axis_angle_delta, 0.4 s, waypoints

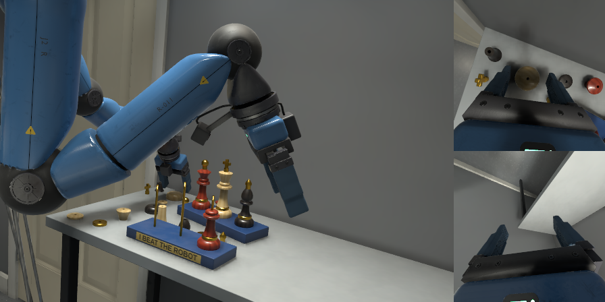R 375 -358 281, 41 -20 -89, 49 87 3, 94. L 648 439 45, 40 25 -88, 53 -85 0, 74. Base. Camera -95 -835 467, 58 79 -19, 81 -57 10

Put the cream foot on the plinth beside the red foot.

right position: 0.0 0.0 0.0
left position: -0.2 -0.1 -2.3
base: 0.0 0.0 0.0
